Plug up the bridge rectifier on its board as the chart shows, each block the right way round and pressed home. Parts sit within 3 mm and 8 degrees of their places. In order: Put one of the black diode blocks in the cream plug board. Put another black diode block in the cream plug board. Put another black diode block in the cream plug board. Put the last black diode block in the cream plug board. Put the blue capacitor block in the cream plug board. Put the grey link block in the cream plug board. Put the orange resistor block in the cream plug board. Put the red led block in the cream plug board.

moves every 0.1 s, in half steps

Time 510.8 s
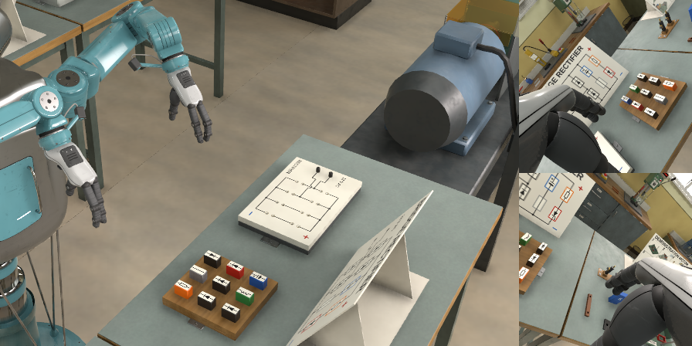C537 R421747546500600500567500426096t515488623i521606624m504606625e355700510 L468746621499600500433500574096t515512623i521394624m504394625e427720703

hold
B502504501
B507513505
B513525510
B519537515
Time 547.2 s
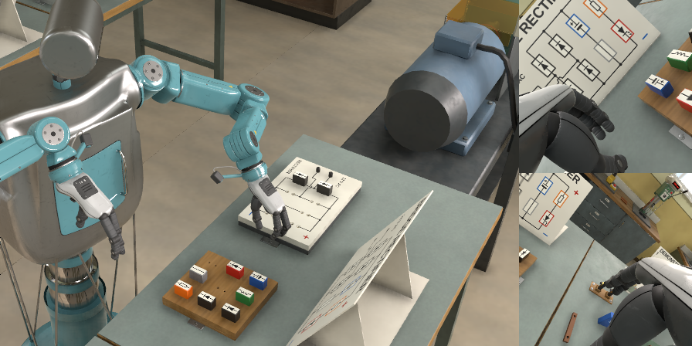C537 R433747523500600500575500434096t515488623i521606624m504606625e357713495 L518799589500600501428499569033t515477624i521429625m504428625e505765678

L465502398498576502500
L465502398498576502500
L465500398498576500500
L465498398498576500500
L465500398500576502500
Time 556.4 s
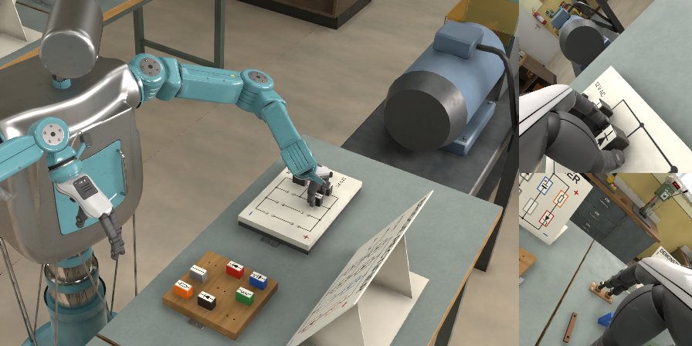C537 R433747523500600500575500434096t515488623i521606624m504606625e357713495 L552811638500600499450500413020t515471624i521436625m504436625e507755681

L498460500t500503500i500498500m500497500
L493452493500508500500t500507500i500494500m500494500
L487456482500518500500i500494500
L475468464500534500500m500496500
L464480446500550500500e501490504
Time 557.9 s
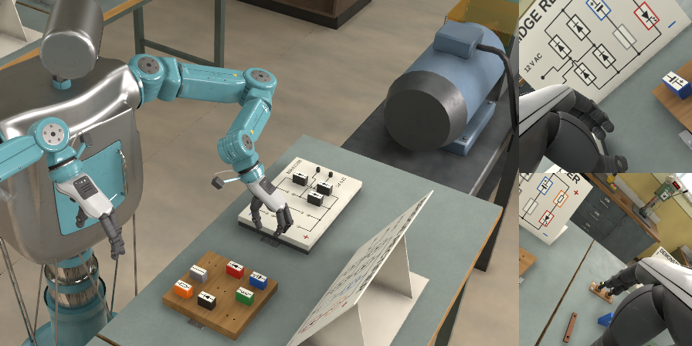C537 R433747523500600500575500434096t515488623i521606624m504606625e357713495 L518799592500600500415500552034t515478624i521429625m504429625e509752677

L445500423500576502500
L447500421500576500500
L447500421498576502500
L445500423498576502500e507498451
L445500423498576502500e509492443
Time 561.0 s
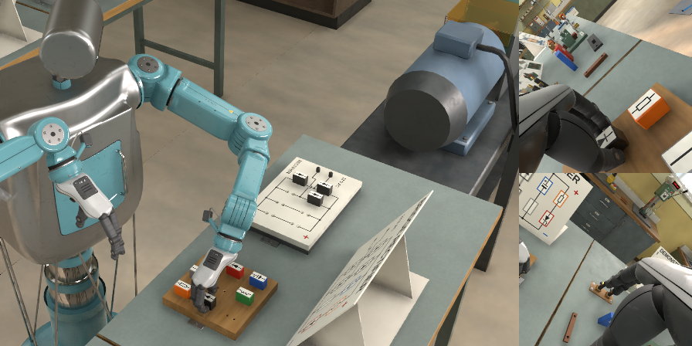C537 R433747523500600500575500434096t515488623i521606624m504606625e357713495 L484813545500600501551500586018t515469625i521436626m504436626e506761635

Lt501484494i500512496m500506497
Lt501483494i499513495m500507497
Li499513496m500507498
hold
L500496500
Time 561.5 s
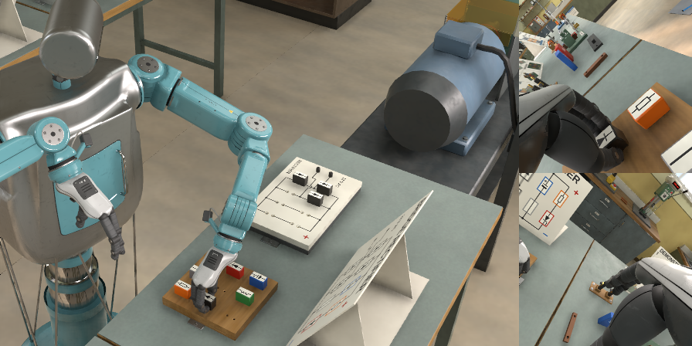C537 R433747523500600500575500434096t515488623i521606624m504606625e357713495 L484813545500600501551500586016t515468624i521437626m504437626e506761635

L500488500m501507497
L500472500
L502458502
L503450505e512470504
L503450507
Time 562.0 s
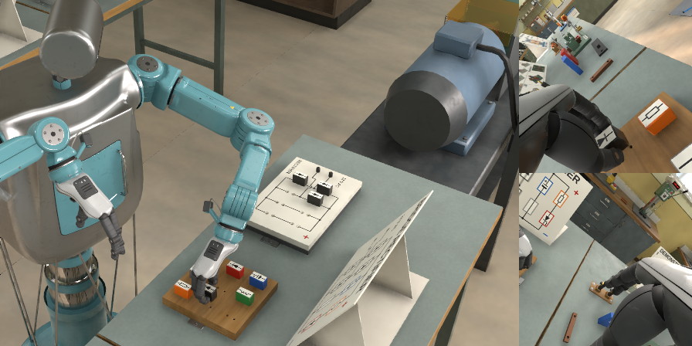C537 R433747523500600500575500434096t515488623i521606624m504606625e357713495 L485805546500600500551500586016t515468624i521438626m504437625e508757636

L503470507
hold
L500498500
hold
hold
hold
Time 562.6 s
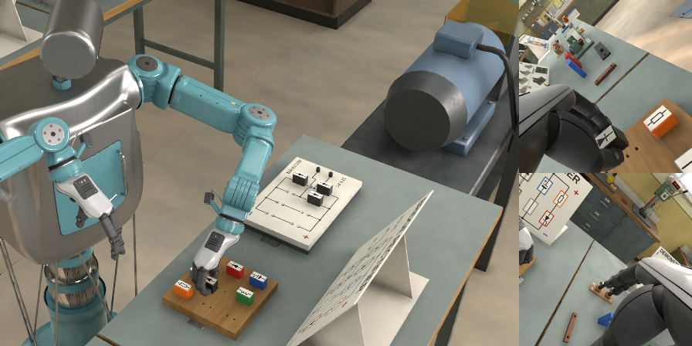C537 R433747523500600500575500434096t515488623i521606624m504606625e357713495 L485801546500600501551499586016t515468624i521438626m504437625e508754636

L505486509500492500500
L511472520500482500500
L520470539500466500500
L528478559500450500500
L534490574500436500500
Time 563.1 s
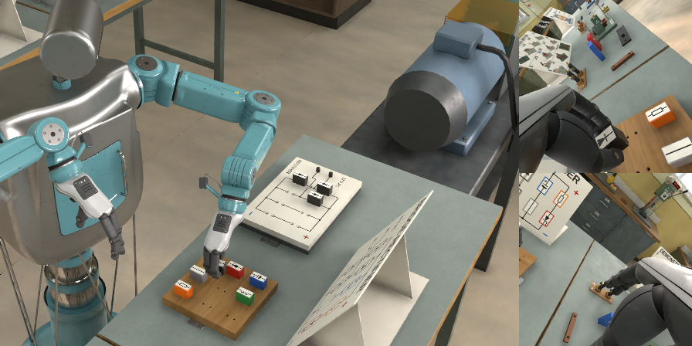C537 R433747523500600500575500434096t515488623i521606624m504606625e357713495 L490795556500600500523499597016t515468624i521438626m504437625e512751647

L539498581500428500500
L540500585500424502500
L542500585500424502500
L542500585500424500500
L542500585502424500500t503483495m500506498
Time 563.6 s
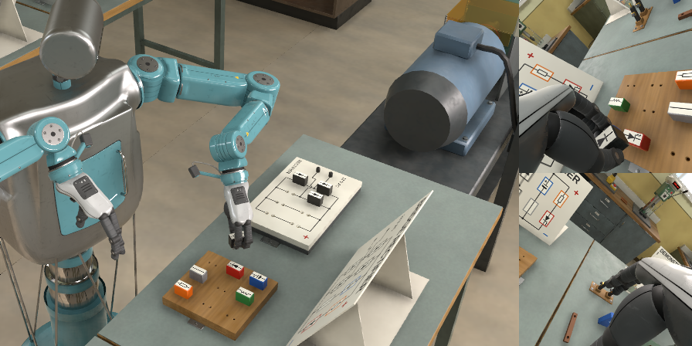C537 R433747523500600500575500434096t515488623i521606624m504606625e357713495 L501795580500600500454500589016t515468624i521438626m504437625e511750670

L542500583502424500500e491490549
L544500583502424500500e490488541
L544500583502424500500e490492537
L542502583502424500500e492498529
L542502585502424500500e492496527
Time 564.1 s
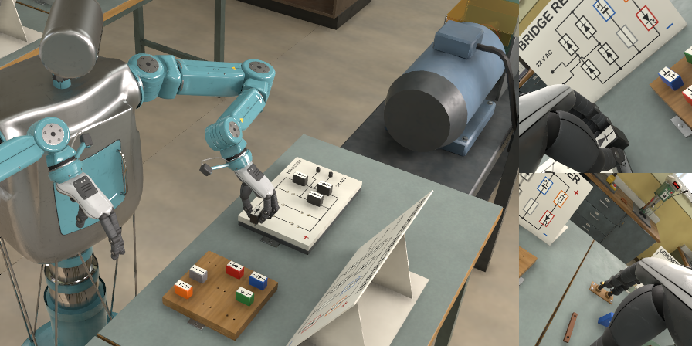C537 R433747523500600500575500434096t515488623i521606624m504606625e357713495 L513795602500600499407500538016t516469624i521438626m504438625e509748682

L542502585502424500500e492494525
L542502585502424502500
L540502585502422502500
L542502585502422500500
L542500585502424500500
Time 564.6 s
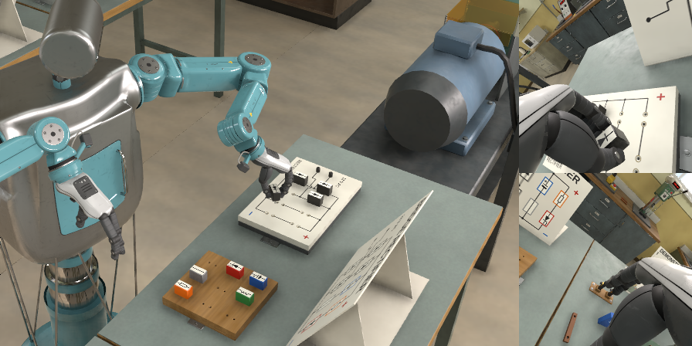C537 R433747523500600500575500434096t515488623i521606624m504606625e357713495 L525795625500600499406500467016t516469624i521438626m504438625e506747690

L542502585502424502500
L540502585502426502500
L537508576502432500500t501482494e494488515
L533514566502442500500e497486510
L524528546502458500500
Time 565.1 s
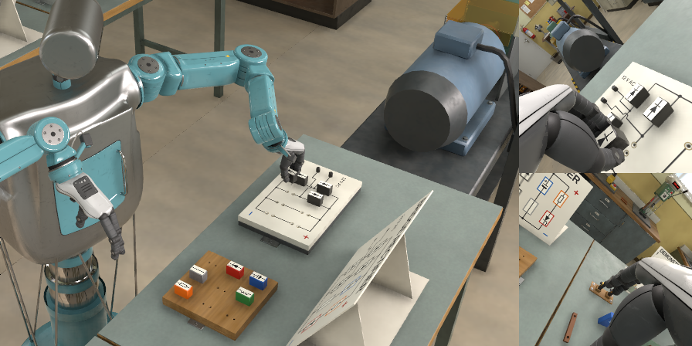C537 R433747523500600500575500434096t515488623i521606624m504606625e357713495 L535797645500600499442499418016t516469624i521438626m504438626e504744695

L514540528502476500500
L504544513500490500500
L501538504
L500522500
L500508498
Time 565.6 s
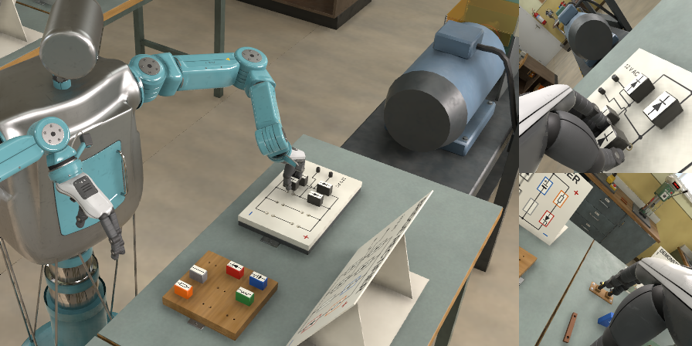C537 R433747523500600500575500434096t515488623i521606624m504606625e357713495 L536806648500600499448499414016t516469624i521438626m504438626e503746695

hold
hold
L500502500
L500506500500498500500
L500512500
L500516500
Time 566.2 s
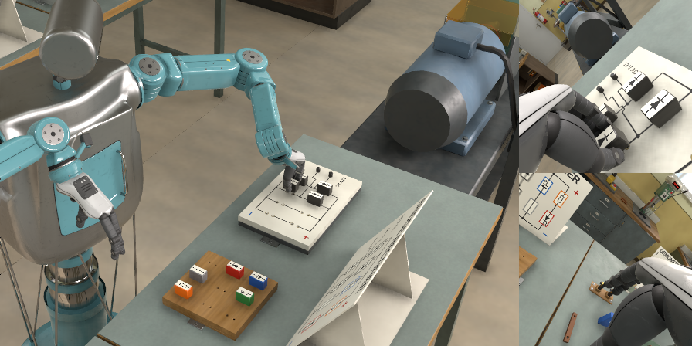C537 R433747523500600500575500434096t515488623i521606624m504606625e357713495 L536808648500600499449499414016t516469624i521438626m504438626e503747695

L500512500
hold
hold
hold
L500510500t501480493i499514495
L500518500t502479493i499515495m500507498
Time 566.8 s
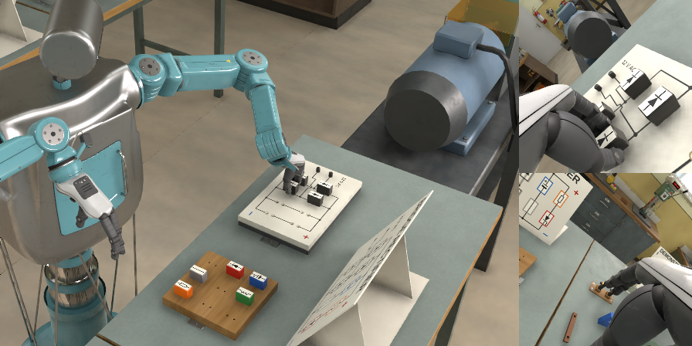C537 R433747523500600500575500434096t515488623i521606624m504606625e357713495 L536810648500600499449499414016t515468624i521438626m504437626e503748694

L500518500m500507497
L500512500
hold
hold
L498508500t502484495i499511496m501505498
L498504500t500494499i500504499m500502500
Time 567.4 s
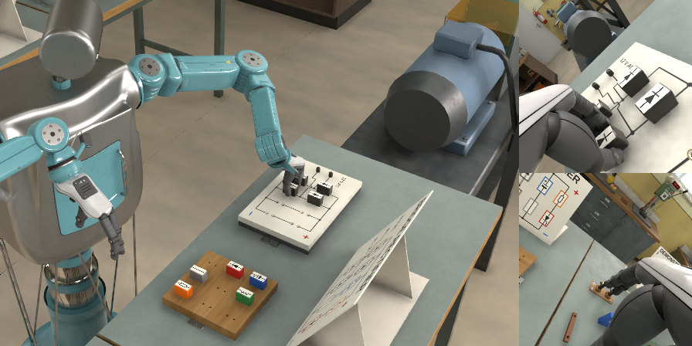C537 R433747523500600500575500434096t515488623i521606624m504606625e357713495 L536811648501600499449500414016t515469624i521438626m504437625e503748694

L498502500t500501500i500499500m500499500
L498498500t500501500i500499500
L498480500t500502500i500498500m500498500
L500460500500502500500t500502500i500498500m500498500
L497452493500508500500t500505500i500494500m500495500
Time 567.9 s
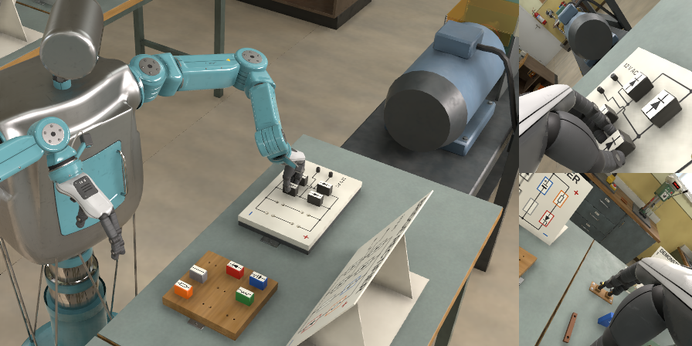C537 R433747523500600500575500434096t515488623i521606624m504606625e357713495 L536806648500600499448499415022t515472624i521435626m504434626e503747695

L494456483500518500500t500507500i500493500m500494500
L493466469500534500500
L491476452500550500500t500503500
L485488439500564500500
L482498431500572500500i500500499
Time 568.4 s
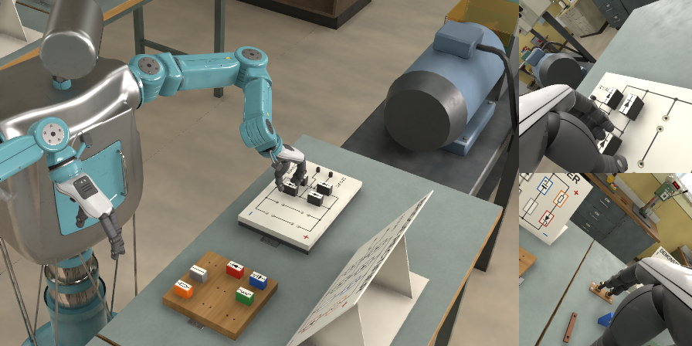C537 R433747523500600500575500434096t515488623i521606624m504606625e357713495 L532799636500600499417500445034t515478624i521428626m504429626e504745694

L482502429500574500500e503498492
L484500429500574500500e503494496
L482498429498576500500e500494500
L482500431498576500500
L484500431500576500500
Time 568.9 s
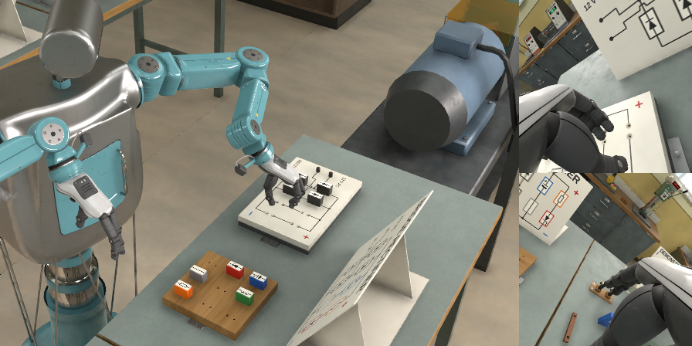C537 R433747523500600500575500434096t515488623i521606624m504606625e357713495 L528799617500600500401500513034t515478624i521428625m504429626e504745693

L484500431500576502500
L482500431498576502500
L482500429498574500500
L482500429498574500500
L484500429498576502500
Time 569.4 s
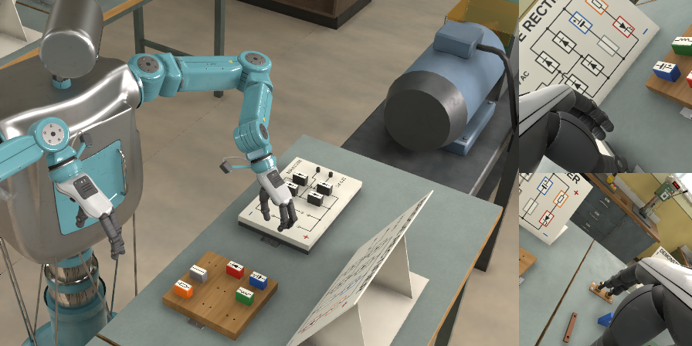C537 R433747523500600500575500434096t515488623i521606624m504606625e357713495 L523799597500600501433499574034t515478624i521428625m504429626e506746690

L484500429498576502500e515500464
L484500429498576502500e519498452
L482500431500576500500
L482500431500574500500
L482500429500574500500
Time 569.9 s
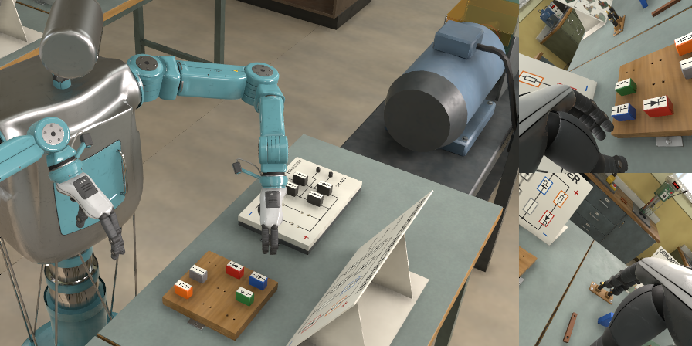C537 R433747523500600499575500434096t515488623i521606624m504606625e357713495 L518799578500600501498499600034t515478624i521428625m504429626e511747676

L484500429498574500500
L485504437498570500500
L488508448500560500500
L489514462500542500500
L494518475498526500500
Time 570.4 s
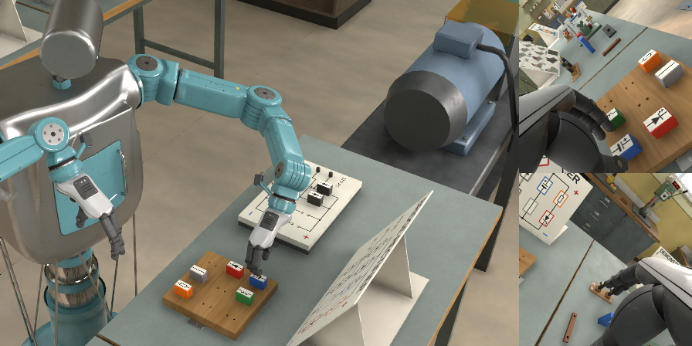C537 R433747523500600500575500434096t515488623i521606624m504606625e357713495 L514801564499600501549500587034t515478624i521428625m504429626e512751653

L498512490
L500504498
hold
hold
L499518496
L499534494t500498500i500502500m500502499
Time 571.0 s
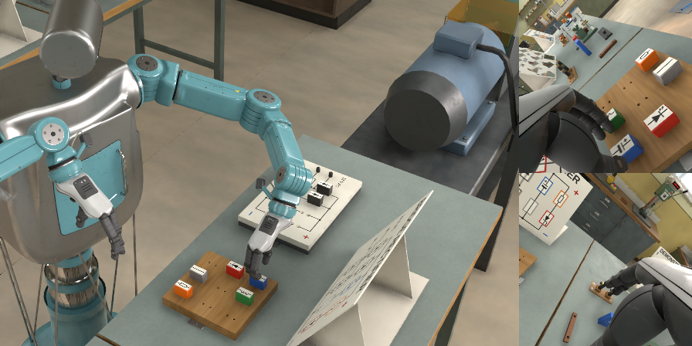C537 R433747523500600500575500434096t515488623i521606624m504606625e357713495 L514803563500600500551500586034t515478624i521428625m504429626e512753651

L499546496t500497499i500501500
L498546500500502498500t501492499i500503500m500504499
L500534500t500497500i500503500m500502500e497508495
L500518500500500500500t500497500i500502500
Lt500502500
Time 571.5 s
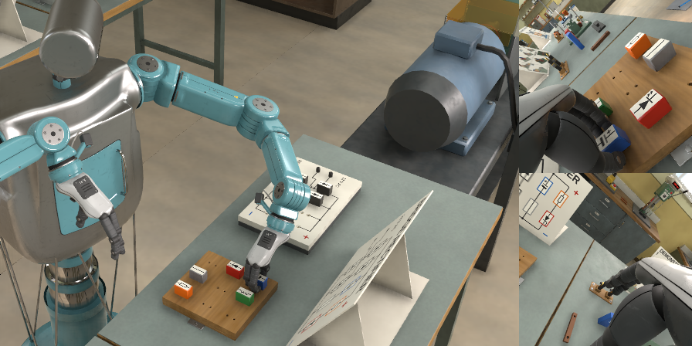C537 R433747523500600500575500434096t515488623i521606624m504606625e357713495 L514813562500600500551500586025t515472624i521432625m504432625e510756649

Lt500498500i500501500m500501500
L500500500t500492498i500505499m500503499
Lt500497500i500503500m500504500
Lt500498501i500503501m500504501
Lt500503501i500498501m500499501
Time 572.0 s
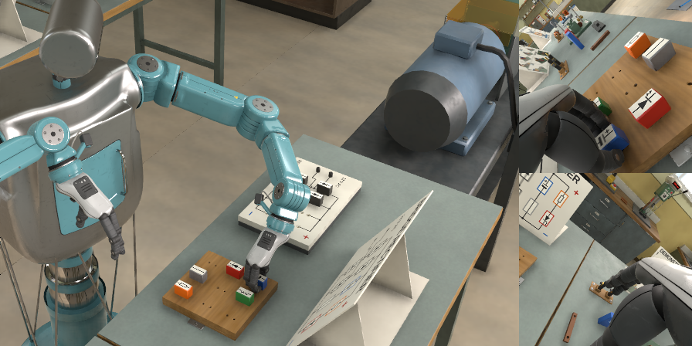C537 R433747523500600500575500434096t515488623i521606624m504606625e357713495 L514813562500600500551500586020t515470624i521435625m504435625e510757649

Lt501496499i500502499m500500499
Lt501489496i500506497m500502498
Lt501482495i500512497m500507498
Lt501485495
Lt501486496
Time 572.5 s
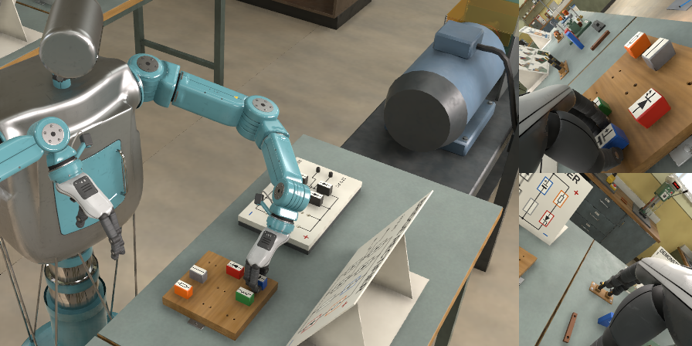C537 R433747523500600500575500434096t515488623i521606624m504606625e357713495 L514813562500600500551500586016t515467624i522436625m504436625e510757649

L500496500i499510497
L500488500m501506498
L500474500
L500460500
L501450504
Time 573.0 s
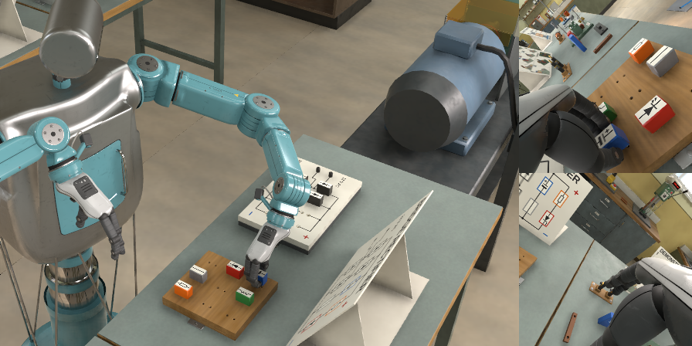C537 R433747523500600500575500434096t515488623i521606624m504606625e357713495 L514808562500600500551500586016t515468624i521437625m504436625e511755650

L503450509
L503468507
L502488502
hold
hold
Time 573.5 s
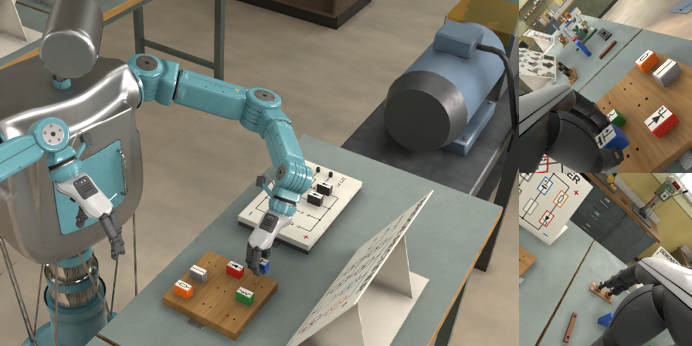C537 R433747523500600500575500434096t515488623i521606624m504606625e357713495 L514801563500600500551500586016t515468624i521437625m504436625e512752651

L503484507500492500500
L506470513500482500500
L513470524500466500500
L517482535500450500500e505476563
L522492546500436500500
